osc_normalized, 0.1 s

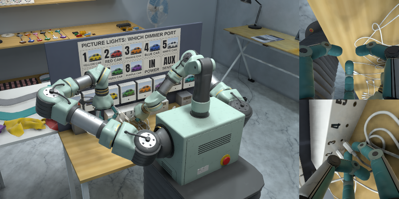R 620 -44 39, 70 12 -70, -71 20 -67, 19, tips 0 28 102, 14 6 151, -9 3 148. L 436 204 187, 0 0 -100, 99 17 0, 28, tips 0 22 133, 20 -11 132, -19 -11 133. Base. Camera -667 623 924, 76 -45 -47, -51 -86 0

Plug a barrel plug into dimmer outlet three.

[0.008, 0.004, 0.000, 0.000, 0.000, 0.000, 0.93, 0.000, 0.000, 0.000, 0.000, 0.000, 0.000, 0.000, 0.000, 0.000, 0.000, 0.000, 0.000, 0.000, 0.000, 0.000, 0.61, 0.000, 0.000, 0.000, 0.000, 0.000, 0.000, 0.000, 0.000, 0.000, 0.000, 0.000, 0.000]
